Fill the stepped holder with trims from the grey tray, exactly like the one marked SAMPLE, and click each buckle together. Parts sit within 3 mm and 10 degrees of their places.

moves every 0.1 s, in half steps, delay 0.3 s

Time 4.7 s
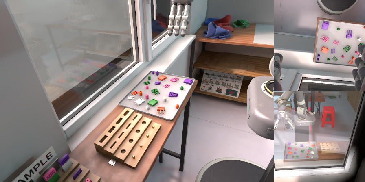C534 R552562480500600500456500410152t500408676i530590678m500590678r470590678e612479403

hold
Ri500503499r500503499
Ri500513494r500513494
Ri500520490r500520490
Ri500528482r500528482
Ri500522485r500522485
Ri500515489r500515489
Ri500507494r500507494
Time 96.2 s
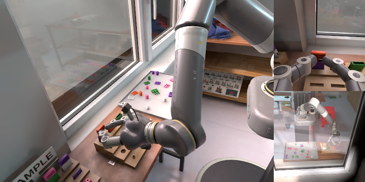C534 R466613361417534545548501588010t500483676i530610667m500516678r470614666e548515391

R500506500
R500506500
R500504500
hold
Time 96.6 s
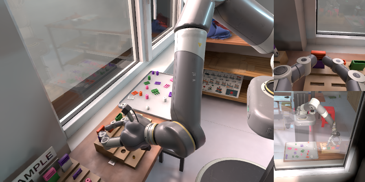C534 R466614361417534545548502588010t500483676i530610667m500516678r470614666e547515391

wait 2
Rt500502499i500503499m500496499r500502498
Rt500499499i500509494m500499499r500507494
Rt500497500i500513491m500502500r500510491
Rt500496500i500511491m500503500r500510492
Rr500506495
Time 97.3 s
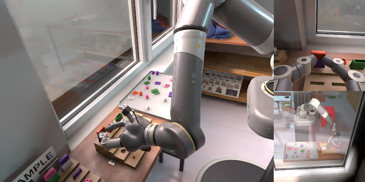C534 R466614361417534545548502588010t500483676i530612666m500516678r470614666e547516391

hold
R503494500
R503488500i500503497
R503480500i500503497
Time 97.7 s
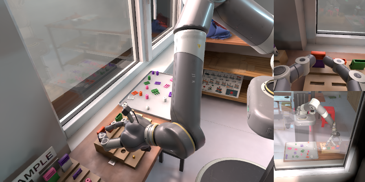C534 R466614361417534545548501588016t500479676i530621660m500519678r470625657e547516391

R500474500t500503500i500505495m500498500
R498478501t500503499i500505496m500496499r500498502e510490507
R497484502t500502500i500506495m500498500r500501500e504496509
R491492504t500505500m500495500
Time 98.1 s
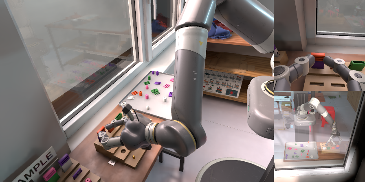C534 R467611361417534545548501588017t500479676i530619662m500519678r470625657e549513391

R491496504
R495502503t500505500m500495500r500499500
Rt500505500i500501499m500495500
R500502500t500505500m500495500
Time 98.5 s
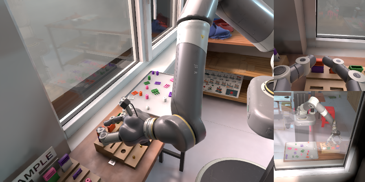C534 R465608362417534545548501588010t500482676i530624658m500515678r470625657e550512393

Rt500505500m500495500
Rt500501499m500498499
Rt500503499i500498501m500495498r500502498
Rt500504499i500496503m500494498r500501500
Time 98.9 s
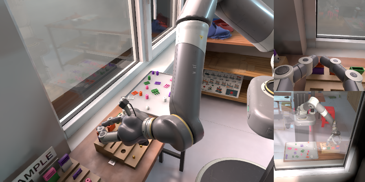C534 R465609362417534545548502588000t500488676i530624658m500510678r470620661e550512393

R501502502t500504499i500496503r500499500
R501504502i500499501r500499500
R500504500i500501499r500496503
R499504498r500494505
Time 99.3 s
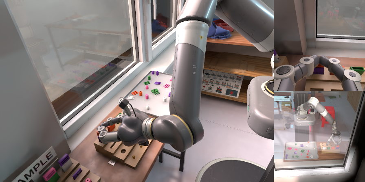C534 R465609362417534545548501588000t500489676i530616665m500508678r470618663e550512393

hold
R500504500i500498501
Ri500496502r500499500
R501504502i500496503r500501499
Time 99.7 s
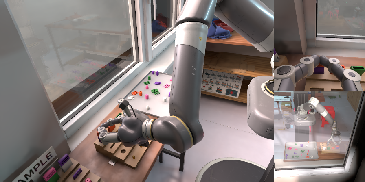C534 R465609362417534545548502588000t500489676i530616664m500508678r470613666e549513392

R501506502i500496502r500500499
Rr500499501
R500506500i500498501
R500508500r500499501
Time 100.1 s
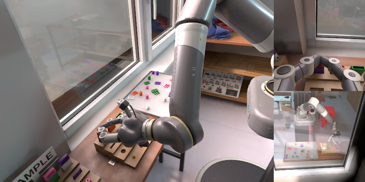C534 R465610362417534545548502588000t500489676i530612667m500508678r470612667e549513392

R500510500
hold
R500512500
hold
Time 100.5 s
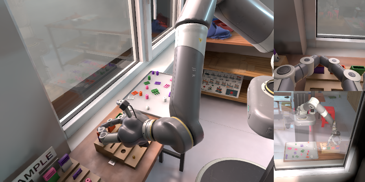C534 R465610362417533545548502588000t500489676i530610668m500508678r470610668e549514392

R503514500
hold
hold
hold
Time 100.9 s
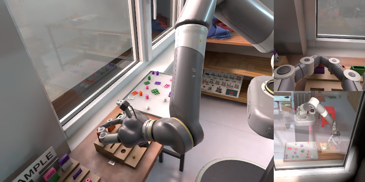C534 R465610362417533545548502588000t500489676i530610668m500508678r470610668e548514392

R500506500
R501498502
R503488500t500501499i500504498m500498498r500504497
R504480499t500499500i500509494m500501499r500510493
R508474497t500489500i500512491m500511500r500513490
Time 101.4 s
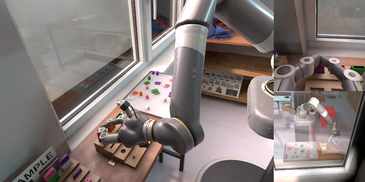C534 R465610362417533545548502588000t500489676i530610668m500508678r470610668e549513392

R507474495t500489500i500510492m500511500r500511491
R505484497i500507494r500505495e507492503
Rm500505500r500503497e501500504
Rr500503497
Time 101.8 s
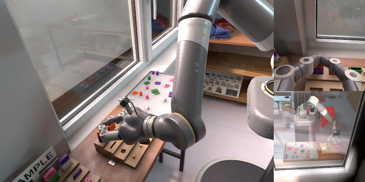C534 R466606361417534545548502588005t500485676i530620661m500513678r470621660e552509392

Rr500505496
R501496502
R503482505499502498500r500503497
R507468513497502495500
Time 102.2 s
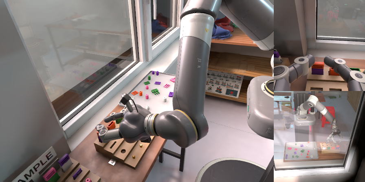C534 R467604361417534545548501588019t500478676i530625657m500520678r470622660e552509392

R515474528490504490500
R525488546481508484500e547464545
R528492556479510481500e556464554
R530492559478510479500e562464552
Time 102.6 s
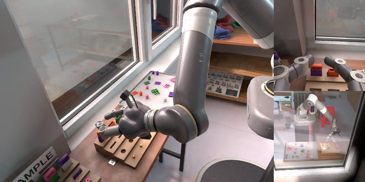C534 R468600363419537545549502587020t500478676i530625657m500521678r470625657e558503395

R532492558478510479500e567464548
R532492558478510479500e568466543
R533494560476510477500e570470539
R534492562476512477500e570476539
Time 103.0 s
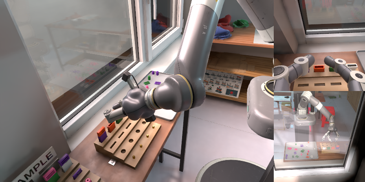C534 R475598375429555543557509582020t500478676i530625657m500521678r470625656e572495407

R533492560478512479500e565482539
R532492561478510479500e559490541
R532492561476510477500e553496546
R533494560476510477500e546506553
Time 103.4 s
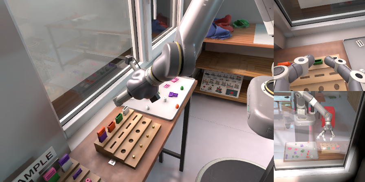C534 R483597388443573537565513575020t500478676i530625657m500521678r470625656e587490415

R531500561475510479500e535518563
R529506565476510477500e527526569
R528514566476510477500e518534570
R528520563476510477500e513540569
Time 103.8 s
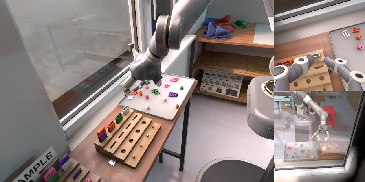C534 R491596401457586526572515567020t500478676i530625657m500521678r470625656e598490426

R528524563478512479500e511544566
R528526563478512479500
R528528563476510477500
R527526562476510477500
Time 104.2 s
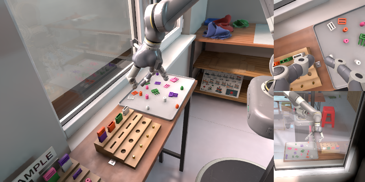C534 R498599415473596512580515558020t500478676i530625657m500521678r470625656e602498441

R527524565479510478500
R528524566479510478500
R527526565478510479500e498558548
R525526563478510479500e498572556
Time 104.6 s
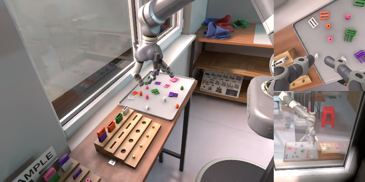C534 R504605429490599496587511549020t500478676i530625657m500521678r470625656e604508452

R522524555480508482500e497568547
R518520546484508484500e498580548
R516522540487508485500e499594550
R513538532489504488500e496574535
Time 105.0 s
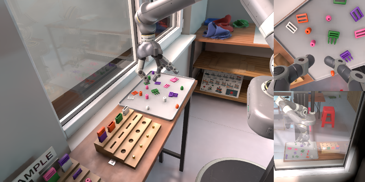C534 R511611443504598479591505541020t500478676i530625657m500521678r470625656e604522463

R510546520493502493500e493546517
R503540508e494528509
R501530502e496518505
hold
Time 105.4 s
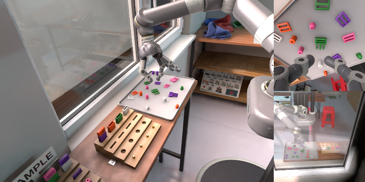C534 R514617450512594469593501537020t500478676i530625657m500521678r470625656e604538471

R500502500
hold
hold
R500506500
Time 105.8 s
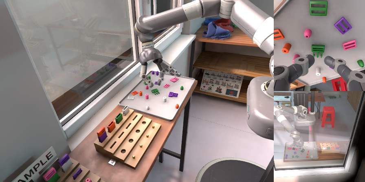C534 R515623451512594468593500536020t500478676i530625657m500521678r470625656e604541472

R499512498
R497516500
R498516501
R500516500
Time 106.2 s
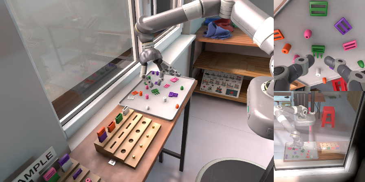C534 R515624451512594468593500536020t500478676i530625657m500521678r470625656e603541472

R500516500
R500512500
R500508500
R500504500
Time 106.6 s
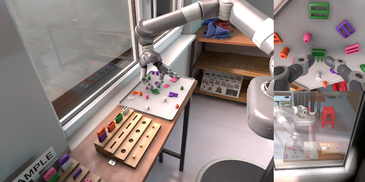C534 R514628451512594468593500536020t500478676i530625657m500521678r470625656e603543473

R500502500
R500502500
Rt500504500m500496500
R500500500499500498500t500505500m500495500
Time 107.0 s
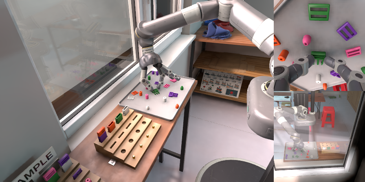C534 R514629451512594468593500536020t500478676i530625657m500521678r470625656e603544473

Rm500495500
Rt500505500m500495500
Rt500505500m500499500
Rt500505500
Rt500502499i500499501m500496498r500499501
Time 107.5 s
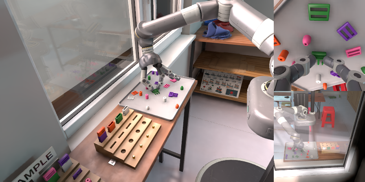C534 R514629451513594468593500536011t500483676i530625657m500517679r470625656e602544473

Rt500502499i500494505m500493498r500494505
Ri500493506r500493506
R502500499i500493506r500493506
R500488500i500493506r500492506
R500474500
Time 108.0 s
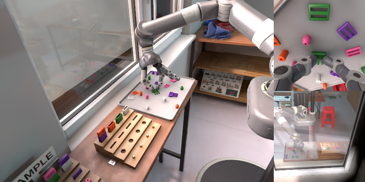C534 R514629451513594468593500536011t500483676i530621660m500517679r470621660e602544473

R499456498501500502500i500498502r500495504e507476495
R497444492505498504500i500501499r500496502e509470491
R490448473511496509500
R482460454518492514500
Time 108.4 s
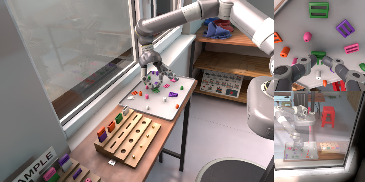C534 R514623451512594468593500536010t500483676i530615665m500516679r470613666e603541472

R480468448520490518500
R480476448520490518500
R480476448521492519500e505470487
R480474445521492519500
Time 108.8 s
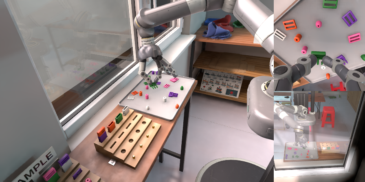C534 R511614443504598481591505542010t500483676i530613667m500516679r470610667e605532469

R482474447521490519500
R480476445520490520500
R479478446518490519500
R480478448520490518500e487468475
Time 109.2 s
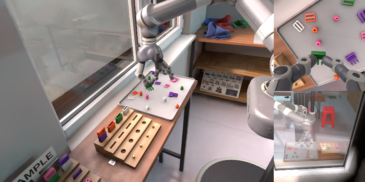C534 R506608431491600497586509549010t500483676i530613667m500516679r470610667e605524464

R480478448521492519500e486468473
R480478448521492519500e484464467
R482478447521490519500e483462463
R483482448521490519500e482464461
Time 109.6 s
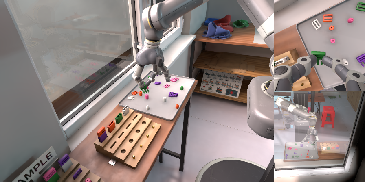C534 R501603420476596512581513557010t500483676i530613667m500516679r470610667e602516458

R479486451521490519500e475466459
R475492451521490519500e469470456
R475498451521490519500e463472452
R477502450520490520500e459474450
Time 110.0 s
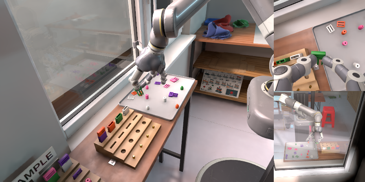C534 R496599409462589525574514565010t500483676i530613667m500516679r470610667e597508449

R478502452520492520500e458478449
R476500453521492519500e454484447
R473502453520490518500e452490446
R472502454521490519500e448494444
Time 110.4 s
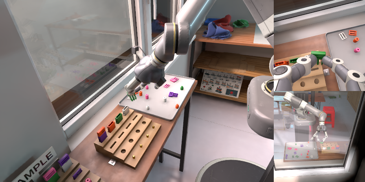C534 R490599398447577535568513573010t500483676i530613667m500516679r470610667e588502438

R472502454521490519500e445502444
R472502451521490519500e443508445
R473504453521490519500e440514444
R472506454521492519500e440520444
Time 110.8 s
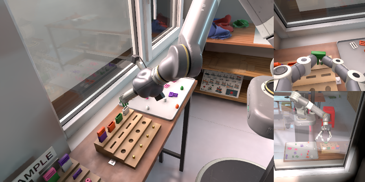C534 R482599387433560543559509580010t500483676i530613667m500516679r470610667e576501426

R472506454521492519500e440526444
R475508454520490518500e444528446
R482518464516492516500e449532456
R488530477511496512500e455536468
